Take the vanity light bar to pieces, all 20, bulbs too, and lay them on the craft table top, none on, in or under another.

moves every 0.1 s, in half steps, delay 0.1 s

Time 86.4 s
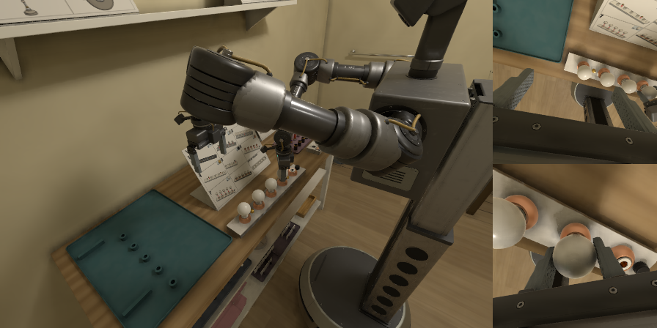C536 R531667448500600500492500600051e558561490 L465605397500600500558500582110e487529340

R500498500500388500500e500500500
R500498500500388502500e500500500
R500498500500392502500e500500500
R498498500500390502500e500498498
R498498500502388500500e500500498
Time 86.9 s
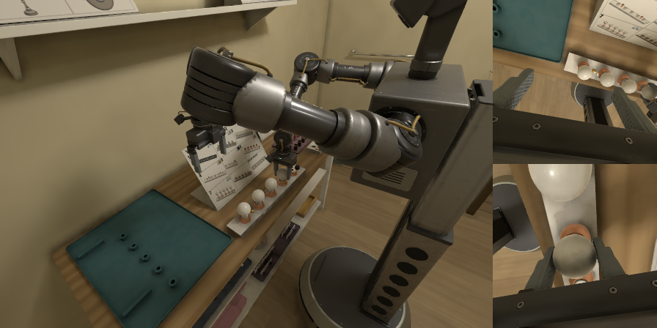C536 R531667448500600500413500550051e558561490 L465605397500600500558500582110e487529340

R498498500502388502500
R498498500500388502500e500498500
R498500500500392502500
R496500500500396502500
R496498500500412502500
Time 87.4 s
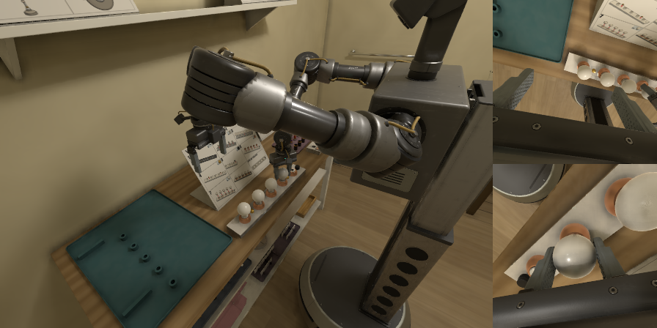C536 R531667448500600500410500456051e558560489 L465605397500600500558500582110e487529340

R496498500500436502500
R498498500500460502514
R498498500500482502511
hold
hold
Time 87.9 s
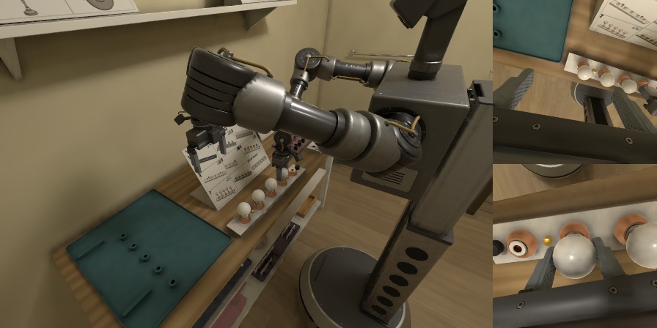C536 R531667448500600501442500418053e557556486 L465605397500600500558500582110e487529340

hold
hold
R502500500498508500500
R502500500498524500500
R502500500500548500500
R500500498500574500500
